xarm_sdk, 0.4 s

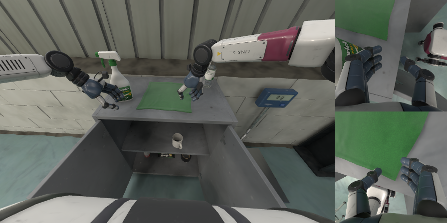R 667 -73 971, 20 15 -97, 37 -93 -7, 43, tips 0 -31 145, 23 30 146, 0 30 146, -23 30 147. L 589 272 979, 17 -56 -81, -99 -13 -11, 42, tips 0 31 145, 23 -29 146, 0 -29 146, -23 -29 146. Camera 182 5 1318, 72 4 -69, 6 -100 0
right.set_servo_cartesian([667.1, -72.8, 970.6, -175.7, -13.9, 20.8])
right.set_gripper_position(292)
right.move_thumb(0.0, -31.2, 144.9)
right.move_index(23.0, 29.6, 146.4)
right.move_middle(0.0, 29.7, 146.4)
right.move_ring(-23.0, 30.0, 147.0)
left.set_servo_cartesian([589.5, 271.9, 979.4, -172.3, -34.8, -86.7])
left.set_gripper_position(284)
left.move_thumb(0.0, 30.7, 144.7)
left.move_index(23.0, -29.0, 146.2)
left.move_middle(0.0, -29.1, 146.3)
left.move_ring(-23.0, -28.9, 146.2)

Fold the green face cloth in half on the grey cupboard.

right.set_servo_cartesian([630.4, -74.6, 970.3, -183.2, -7.9, 49.1])
right.move_thumb(0.0, -31.5, 145.1)
right.move_index(23.0, 29.7, 146.3)
right.move_middle(0.0, 29.6, 146.4)
right.move_ring(-23.0, 29.9, 147.0)
left.set_servo_cartesian([591.6, 215.5, 973.2, -173.7, -18.9, -88.9])
left.set_gripper_position(286)
left.move_thumb(0.0, 31.1, 144.7)
left.move_index(23.0, -29.1, 146.3)
left.move_middle(0.0, -29.3, 146.4)
left.move_ring(-23.0, -29.3, 146.3)
